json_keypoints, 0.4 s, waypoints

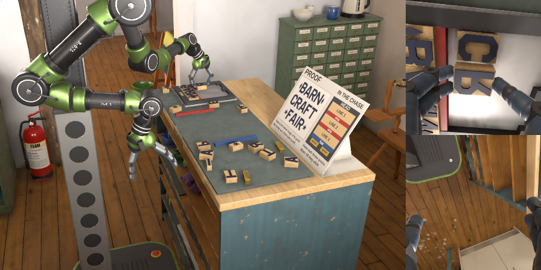R 108 -225 96, 27 -3 -96, 96 -11 27, 126, tips 0 -75 146, 12 74 147, -12 74 147. L 506 557 58, -1 0 -100, 100 3 -1, 45, tips 0 31 145, 12 -31 146, -12 -31 147. Base. Camera -91 -1467 876, 25 85 -47, 96 -29 -1
{"right": {"points": [75.7, -221.2, 211.6, 38.0, -216.8, 76.3, 177.7, -233.2, 115.8], "thumb": [0.0, -74.9, 145.6], "index": [11.5, 73.7, 146.7], "middle": [-11.5, 73.7, 146.7]}, "left": {"points": [506.9, 557.8, 178.0, 538.5, 558.3, 57.7, 473.3, 556.6, 58.2], "thumb": [0.0, 31.4, 145.0], "index": [11.5, -30.9, 146.4], "middle": [-11.5, -30.8, 146.6]}, "base": [0.0, 0.0, 0.000]}

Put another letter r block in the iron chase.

{"right": {"points": [75.7, -221.3, 211.6, 38.0, -216.8, 76.3, 177.7, -233.3, 115.8], "index": [11.5, 73.6, 146.8], "middle": [-11.5, 73.6, 146.8]}, "left": {"points": [506.6, 563.0, 165.2, 531.0, 563.4, 45.0, 480.4, 562.0, 45.4], "thumb": [0.0, 20.9, 142.9], "index": [11.5, -22.5, 145.0], "middle": [-11.5, -21.1, 144.6]}, "base": [0.0, -0.1, 0.000]}
